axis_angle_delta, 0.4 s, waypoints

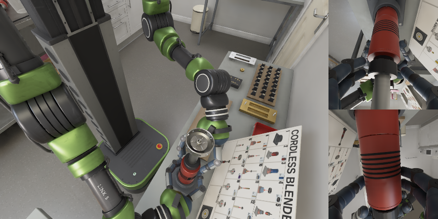R 477 -82 899, -23 96 -14, -97 -23 0, 53, tips 0 -36 146, 12 34 146, -12 34 146. L 477 -72 954, -4 -63 -77, 100 -5 -1, 59, tips 0 39 145, 12 -37 146, -12 -37 147. Base. Camera 521 -265 1434, -38 47 -79, 78 63 0

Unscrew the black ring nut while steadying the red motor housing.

right position: 0.1 0.0 0.0; rotation: 0.01 0.03 1.00 5.6; gripper: 3.8; thumb: 0.0 1.7 -0.3; index: 0.0 -1.5 -0.3; middle: 0.0 -1.4 -0.3
left position: 0.2 0.0 0.2; rotation: -0.08 -0.04 -1.00 10.0; gripper: 5.9; thumb: 0.0 0.0 0.0; index: 0.0 0.0 0.0; middle: 0.0 0.0 0.0
base: 0.0 0.0 0.0
